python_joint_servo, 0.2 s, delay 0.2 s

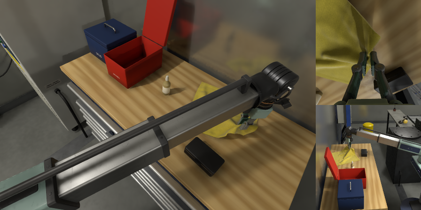R joints 21 99 210 232 0 -99 20, 882 -320 83, 0 0 -100, -66 -75 0, 8. Torso joints 678. Base. Camera 393 -322 624, 48 42 -77, 69 -73 3
arm.servo_j([0.368, 1.725, 0.210, 0.232, 0.001, -1.727, 0.357])
arm.gripper.move(0.008)
torso.move(0.678)
base.move(0.000, 0.000, 0.000)

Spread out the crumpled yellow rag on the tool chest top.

arm.servo_j([0.386, 1.742, 0.209, 0.230, 0.001, -1.744, 0.350])
arm.gripper.move(0.002)
